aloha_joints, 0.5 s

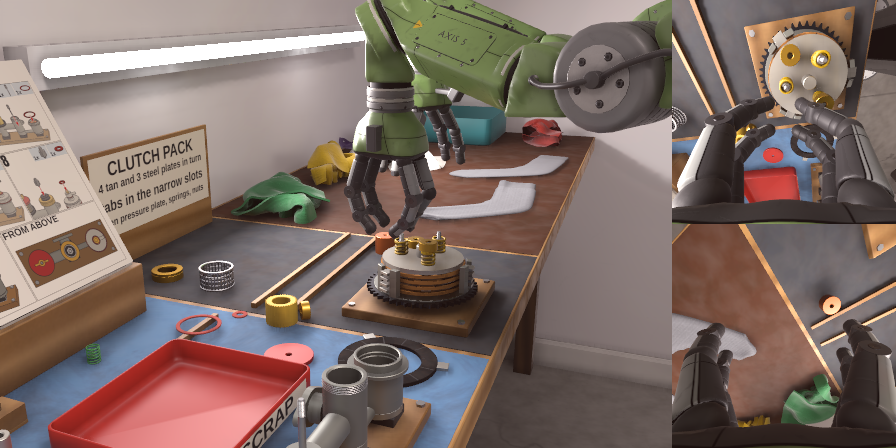R joints 23 -32 81 62 123 144 49, 415 -337 141, 0 0 -100, 63 78 0, 126, tips 18 -74 147, 18 74 146, -18 74 146, -18 -74 147. L joints -35 -22 81 46 49 -132 65, 413 -34 121, 0 0 -100, -95 32 0, 22, tips 18 19 147, 18 -18 146, -18 -18 147, -18 18 147. Torso joints 777. Base. Camera 247 833 391, 25 -92 -29, -96 -26 -1
[-0.606, -0.380, 1.406, 0.802, 0.847, -2.306, 1.130, 0.17, 0.018, 0.019, 0.147, 0.018, -0.018, 0.146, -0.018, -0.018, 0.147, -0.018, 0.018, 0.147, 0.393, -0.550, 1.411, 1.078, 2.146, 2.515, 0.862, 1.00, 0.018, -0.074, 0.147, 0.018, 0.074, 0.146, -0.018, 0.074, 0.146, -0.018, -0.074, 0.147, 0.777, 0.000, 0.000, 0.000]

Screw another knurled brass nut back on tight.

[-0.431, -0.152, 1.180, 0.819, 0.865, -2.340, 0.313, 0.24, 0.018, 0.023, 0.147, 0.018, -0.023, 0.146, -0.018, -0.023, 0.147, -0.018, 0.023, 0.147, 0.393, -0.550, 1.411, 1.078, 2.146, 2.515, 0.861, 1.00, 0.018, -0.074, 0.147, 0.018, 0.074, 0.146, -0.018, 0.073, 0.147, -0.018, -0.074, 0.147, 0.777, 0.000, 0.000, 0.000]
